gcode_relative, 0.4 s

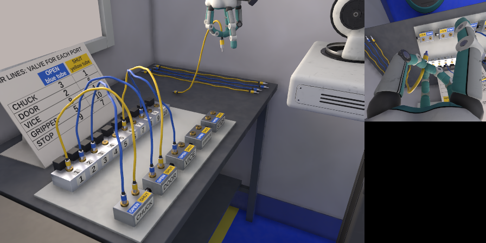R 435 -63 1191, 1 -1 -100, 90 45 0, 0, tips 0 -9 134, 90 -29 145, 5 3 131, -5 8 132, -89 -29 145. Base. Camera 54 900 1442, 42 -77 -47, -88 -47 -1

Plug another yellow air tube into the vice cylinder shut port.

G91 G1 X9.3 Y77.0 Z6.8 A-1.0 B-0.1 C6.5 S0.0
